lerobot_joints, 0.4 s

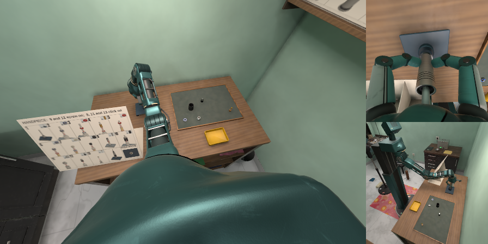R joints 3 50 64 29 -87 136, 667 23 902, 0 -1 -100, -68 -74 1, 23, tips 0 -22 136, 16 9 135, -16 9 135. Torso joints 614. Base. Camera 98 -25 1493, 48 -19 -86, -36 -93 0
{"j1.pos": 2.8, "j2.pos": 50.3, "j3.pos": 64.5, "j4.pos": 29.1, "j5.pos": -87.1, "j6.pos": 135.5, "grip.pos": 15, "thumb_x.pos": 0.0, "thumb_y.pos": -21.8, "thumb_z.pos": 135.7, "index_x.pos": 16.1, "index_y.pos": 9.3, "index_z.pos": 135.5, "middle_x.pos": -15.9, "middle_y.pos": 9.2, "middle_z.pos": 134.9, "t1.pos": 613.7, "forward.pos": 0.0, "left.pos": 0.0, "turn_left.pos": 0.0}

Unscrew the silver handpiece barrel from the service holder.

{"j1.pos": 4.5, "j2.pos": 61.9, "j3.pos": 39.5, "j4.pos": 40.5, "j5.pos": -99.0, "j6.pos": 96.7, "grip.pos": 5, "thumb_x.pos": 0.0, "thumb_y.pos": -15.5, "thumb_z.pos": 133.0, "index_x.pos": 8.0, "index_y.pos": 4.3, "index_z.pos": 130.6, "middle_x.pos": -8.9, "middle_y.pos": 5.2, "middle_z.pos": 131.1, "t1.pos": 613.7, "forward.pos": 0.0, "left.pos": 0.1, "turn_left.pos": 0.0}
